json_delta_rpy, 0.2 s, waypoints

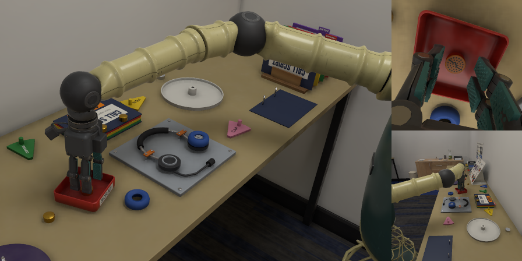R 818 252 47, -1 0 -100, 8 -100 0, 44. Base. Camera 325 985 761, 26 -80 -54, -93 -36 9

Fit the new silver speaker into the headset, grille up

{"arm": {"position": {"x": 4.0, "y": -27.3, "z": 31.7}, "rotation": {"roll": -0.4, "pitch": -0.2, "yaw": -1.0}, "grip": 0.54}, "base": {"forward": -0.1, "left": 0.0, "turn_left": 0.0}}
